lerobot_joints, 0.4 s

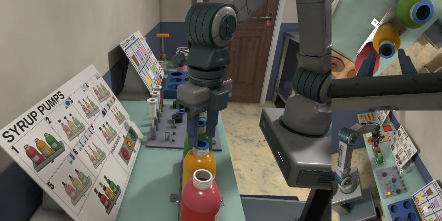R joints -29 21 14 97 -5 61 90, 437 345 990, 0 0 -100, -71 -71 0, 44. Torso joints 455. Camera 471 777 1265, 9 -89 -45, -100 -10 0
{"j1.pos": -29.3, "j2.pos": 20.9, "j3.pos": 14.1, "j4.pos": 97.5, "j5.pos": -4.6, "j6.pos": 61.3, "j7.pos": 89.5, "grip.pos": 40, "t1.pos": 454.7}

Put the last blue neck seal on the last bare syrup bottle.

{"j1.pos": -24.6, "j2.pos": 16.0, "j3.pos": 13.7, "j4.pos": 99.0, "j5.pos": -3.0, "j6.pos": 64.6, "j7.pos": 80.4, "grip.pos": 42, "t1.pos": 454.7}
